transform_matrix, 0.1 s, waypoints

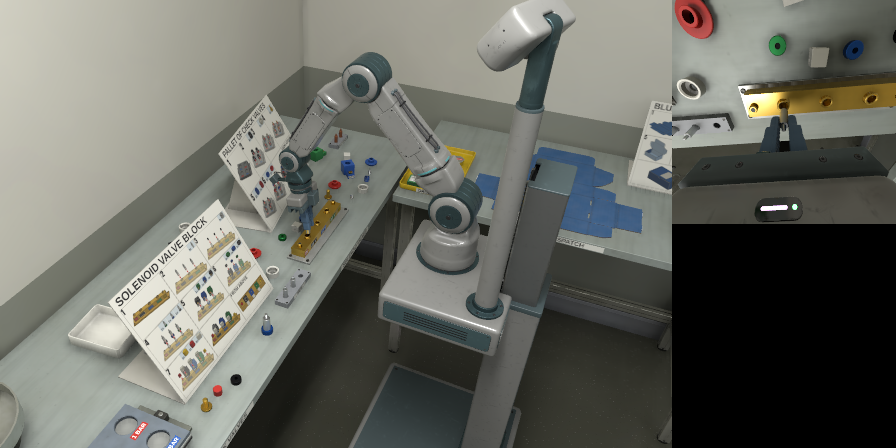R 487 -22 86, -17 0 -98, 3 -100 0, 12. Base. Camera -176 1230 1148, 33 -73 -60, -91 -42 1
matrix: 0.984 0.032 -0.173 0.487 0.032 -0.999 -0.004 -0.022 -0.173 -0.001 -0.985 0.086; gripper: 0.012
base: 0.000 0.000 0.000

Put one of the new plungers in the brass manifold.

matrix: 0.985 0.029 -0.171 0.491 0.029 -1.000 -0.002 -0.022 -0.171 -0.003 -0.985 0.085; gripper: 0.000
